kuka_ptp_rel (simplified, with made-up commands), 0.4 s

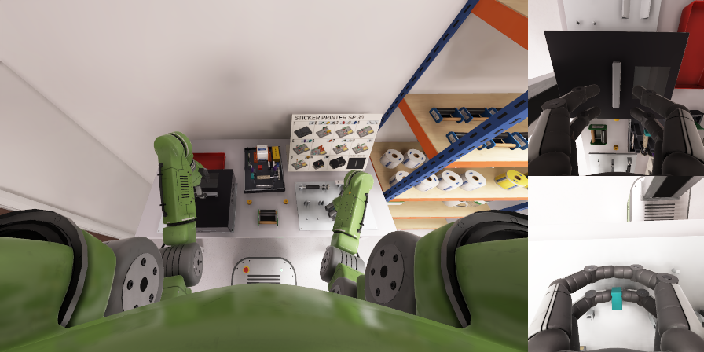R joints 24 -17 37 75 125 134 15, 345 -341 19, -21 0 -98, 0 100 0, 0, tips 19 -7 129, 18 3 129, -18 13 129, -18 -12 129. L joints 10 -37 82 69 120 148 -70, 413 253 188, 0 0 -100, 100 0 0, 46, tips 18 31 147, 18 -31 146, -18 -31 147, -18 31 146. Torso joints 847. Base. Head 0 60. Camera 99 0 827, 50 0 -87, 0 -100 0

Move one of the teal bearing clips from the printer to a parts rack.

R: PTP_REL {A1 0.08, A2 0.50, A3 -0.85, A4 -0.27, A5 0.74, A6 -1.09, A7 0.71}
L: GRIP(46.5)
